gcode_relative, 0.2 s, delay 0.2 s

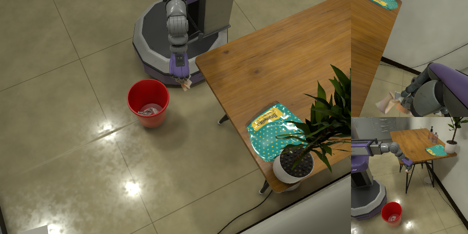R 277 589 738, -3 -6 -100, 38 92 -6, 0, tips 16 40 123, 24 49 120, 6 49 124, -8 29 64, -17 31 56. Camera 586 1191 1907, -16 -36 -92, -90 44 -2

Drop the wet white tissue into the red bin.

G91 G1 X17.6 Y-21.8 Z-36.6 A0.7 B0.2 C0.7 S0.0
